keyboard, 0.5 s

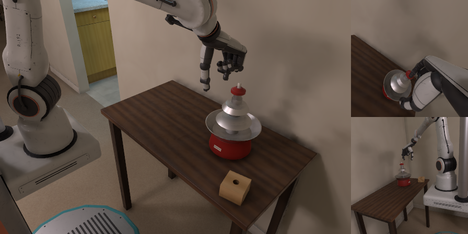R 140 398 789, 2 100 2, 73 -3 68, 50, tips 21 17 177, 22 115 178, 9 61 105, -14 57 94, -30 56 84. Camera 741, 0 57 82, 100 -1 0

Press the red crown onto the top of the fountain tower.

esc
